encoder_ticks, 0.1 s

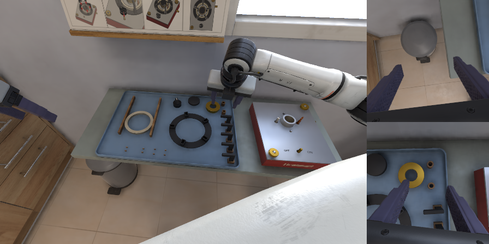R joints 57 54 -60 113 -129 97 -95, 496 -319 82, 31 -23 -92, -59 -81 0, 68. L joints 96 51 -97 85 -89 70 -172, 590 286 144, 28 -13 -95, -44 -90 0, 93. Torso joints 336. Base. Head -20 52. Camera 141 -26 518, 58 -21 -79, -34 -94 0
2695,2666,1362,3328,576,3156,966,68,3139,2632,945,3020,1038,2847,96,93,336,0,0,2048,1820,2639

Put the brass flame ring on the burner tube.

2688,2652,1343,3303,547,3104,912,68,3139,2632,945,3020,1038,2847,96,93,336,0,0,2048,1820,2637
